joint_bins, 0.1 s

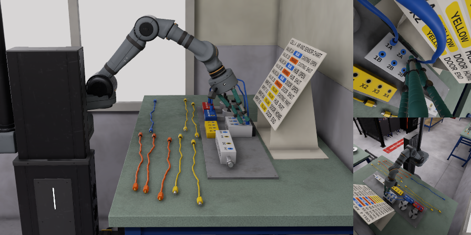R joints 62 32 33 88 -7 33 -103, 95 -691 939, -3 -51 -86, -1 -86 51, 19. Torso joints 684. Base. Camera -1540 -414 1444, 96 -1 -29, -1 -100 -1

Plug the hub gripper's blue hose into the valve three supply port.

128 128 128 128 128 128 128 1 128 128 128 128
